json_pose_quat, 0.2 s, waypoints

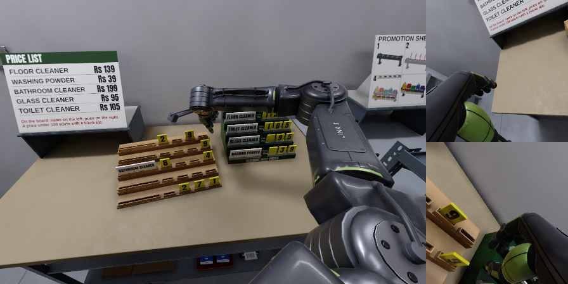R 563 -376 162, -7 -32 -94, 92 -38 6, 17, tips 15 31 125, 24 63 126, 6 63 125, -10 40 64, -22 39 58. L 450 276 335, 0 0 -100, -100 0 0, 96, tips 15 12 123, 21 -106 124, 4 -106 125, -13 -107 122, -28 -104 102. Base. Head -36 40. Camera 92 -50 569, 62 -45 -64, -59 -81 0
{"right": {"position": [0.563, -0.376, 0.162], "rotation": [0.117, 0.822, 0.544, -0.121], "gripper": 0.017, "thumb": [0.015, 0.031, 0.125], "index": [0.024, 0.063, 0.126], "middle": [0.006, 0.063, 0.125], "ring": [-0.010, 0.040, 0.064], "little": [-0.022, 0.039, 0.058]}, "left": {"position": [0.450, 0.276, 0.335], "rotation": [0.001, 0.707, -0.707, -0.001], "gripper": 0.096, "thumb": [0.015, 0.012, 0.123], "index": [0.021, -0.106, 0.124], "middle": [0.004, -0.106, 0.125], "ring": [-0.013, -0.107, 0.122], "little": [-0.028, -0.104, 0.102]}, "base": [0.000, 0.000, 0.000], "head": [-0.625, 0.698]}

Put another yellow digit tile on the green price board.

{"right": {"position": [0.560, -0.350, 0.150], "rotation": [0.120, 0.817, 0.551, -0.125], "ring": [-0.010, 0.040, 0.065], "little": [-0.022, 0.040, 0.059]}}
